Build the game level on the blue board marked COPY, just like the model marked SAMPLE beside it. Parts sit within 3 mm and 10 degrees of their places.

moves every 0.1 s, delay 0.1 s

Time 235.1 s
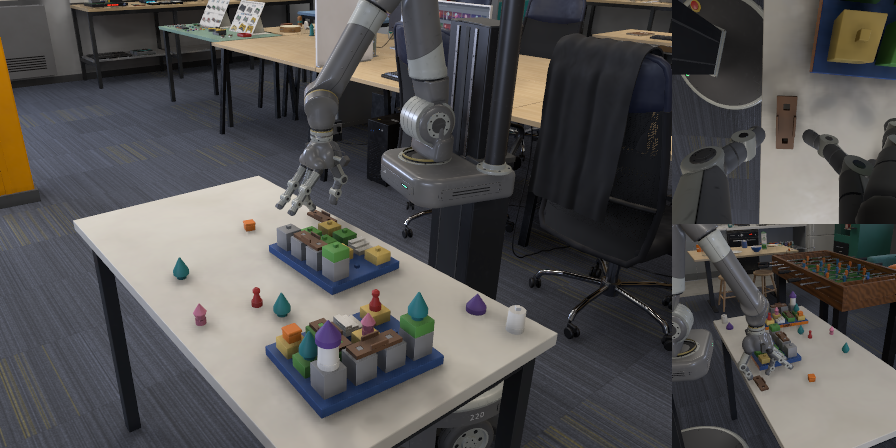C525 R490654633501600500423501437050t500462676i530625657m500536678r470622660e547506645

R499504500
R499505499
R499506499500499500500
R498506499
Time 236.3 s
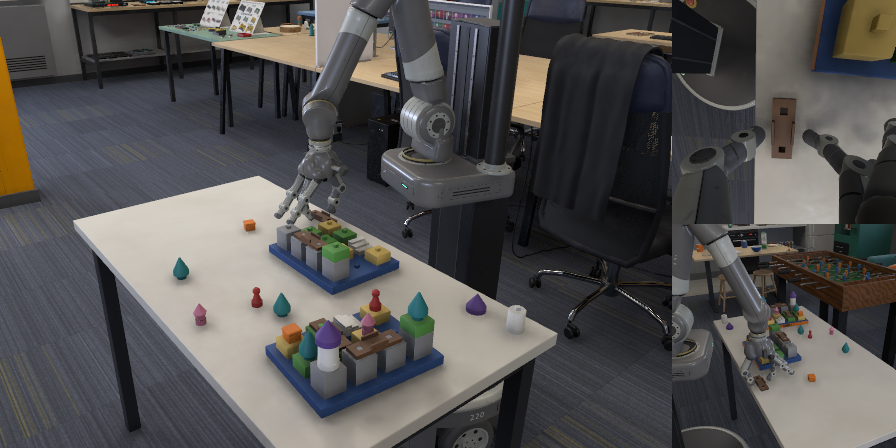C525 R489661633501600500423501436050t500462676i530625657m500536678r470622660e539507642

hold
hold
hold
Rt500505500m500494500r500503497
hold
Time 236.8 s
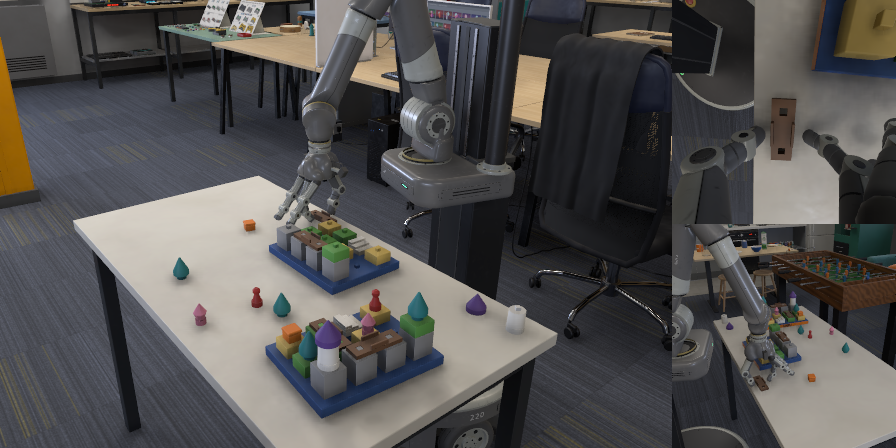C525 R489662633501600500423501436050t500462676i530625657m500536678r470622660e538508642

Rt500506500m500494500
Rt500506500m500494500
Rt500505500m500494500
Rt500505500m500494500
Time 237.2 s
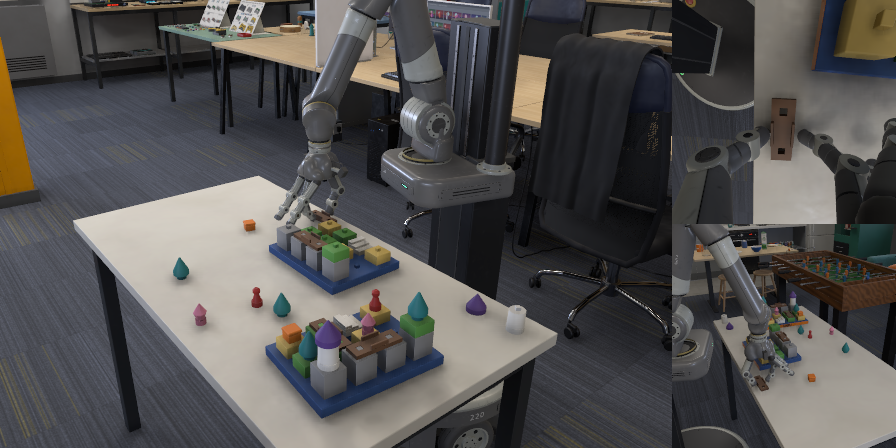C525 R489662633501600500423501436035t500469676i530625657m500528678r470621660e538508642

Rt500505500m500494500
Rt500502500m500498500
Rt500504499i500498501m500493498r500503497
Rt500508497i500493506m500487495r500499500
Rt500512496i500493506m500481493r500495504
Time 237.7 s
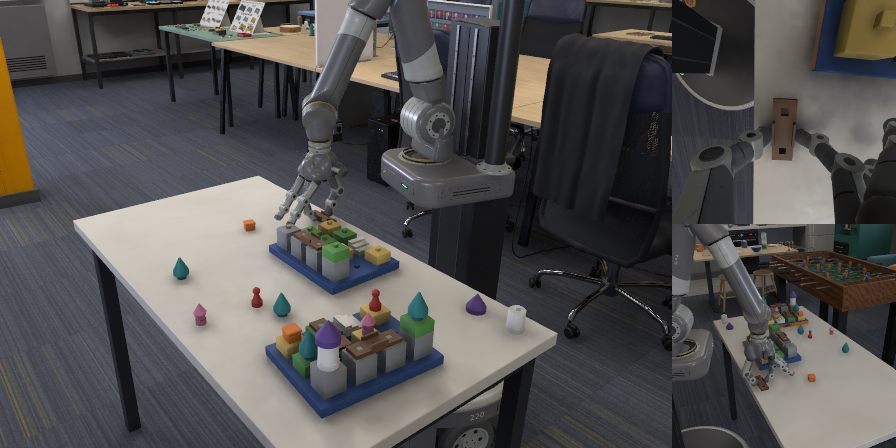C525 R489662633501600500423501436028t500472676i530623658m500524679r470620661e538508642

Ri500492506m500482493r500494505
Rt500512496i500492506m500482493r500495504
Ri500492506r500496503
Ri500492505m500482494
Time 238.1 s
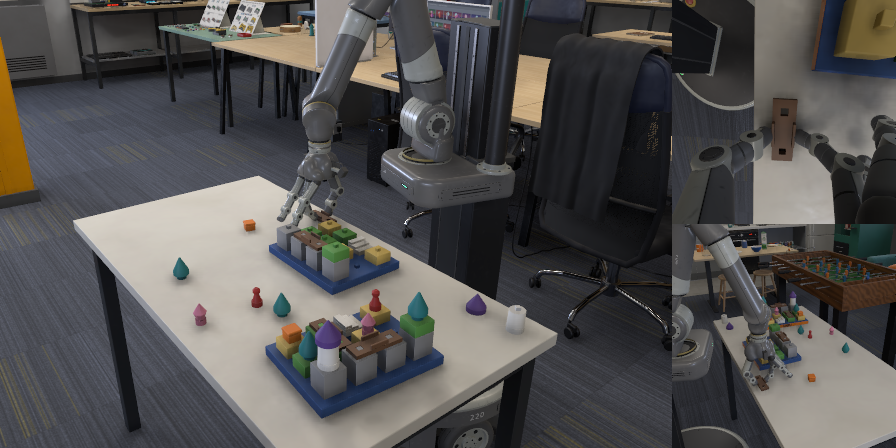C525 R489662633501600500423501436026t500473676i530613666m500523678r470612668e538508642

Ri500492505r500497502
Ri500492505
R500498500i500492505
R500494500500500501500i500491504r500499500
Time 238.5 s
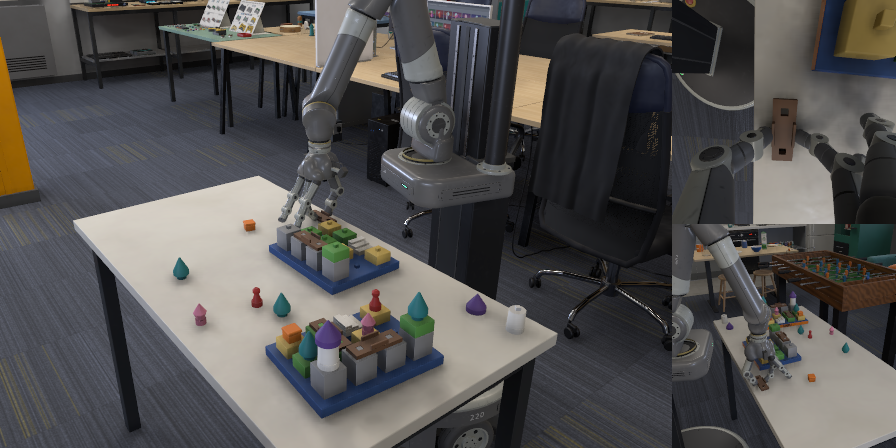C525 R489662633501600500423501436026t500473676i530604672m500523678r470608670e538508642

R500489500
R501484500i500496502r500497501
R500480500i500498501r500494503
R501475500r500493504
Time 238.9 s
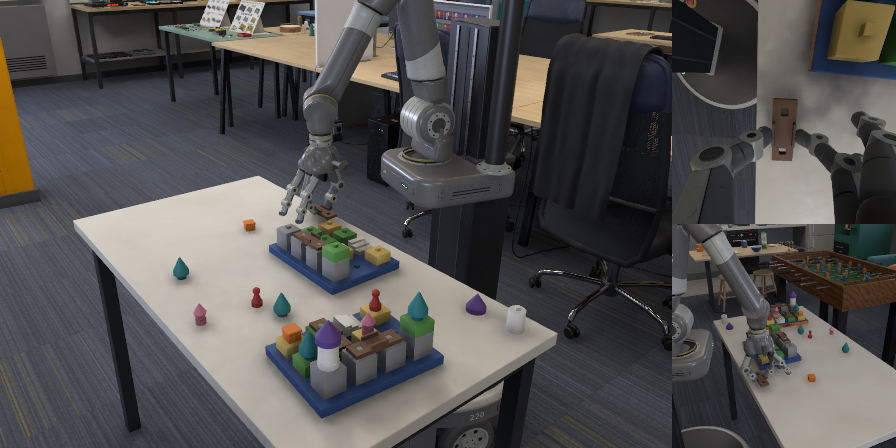C525 R489656633500600500423500436026t500473676i530596676m500523678r470605671e544506644

R501473498500502500500r500493504
R502473493500508500500
R502476489501513499500
R503483485501516499500
